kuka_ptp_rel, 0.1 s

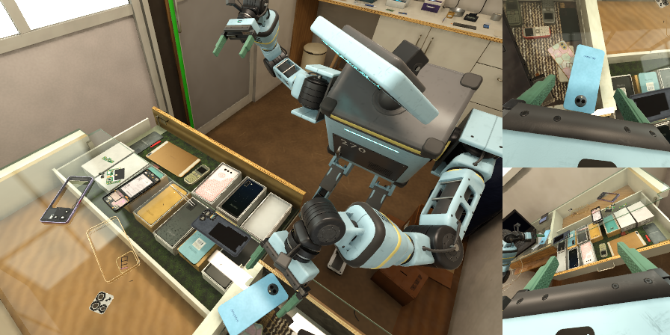R joints 143 127 -45 121 -57 87 14, 235 -517 399, 86 13 -50, 1 -97 -24, 110. L joints 112 3 -55 68 -136 86 32, 706 -14 177, 55 -19 -82, -33 -94 0, 110. Torso joints 305. Camera 903 74 793, -55 -40 -73, -61 79 3

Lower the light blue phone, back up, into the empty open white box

L: PTP_REL {A1 -0.44, A2 -0.03, A3 -0.22, A4 -0.51, A5 -0.22, A6 -1.08, A7 -0.41}
L: GRIP(90.0)
